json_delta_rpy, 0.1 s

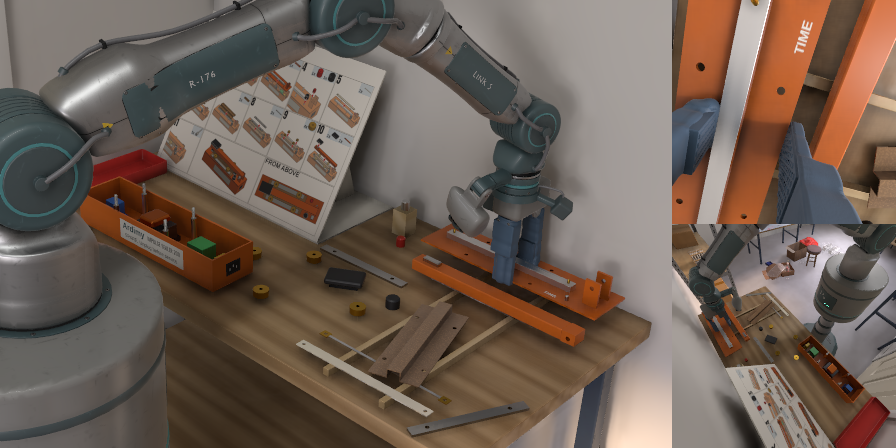R 730 -110 48, 0 0 -100, -99 -12 0, 50. Base. Camera -418 -1043 895, 58 67 -47, 77 -64 4

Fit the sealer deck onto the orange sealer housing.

{"arm": {"position": {"x": 0.0, "y": 0.0, "z": 4.5}, "grip": 0.45}}
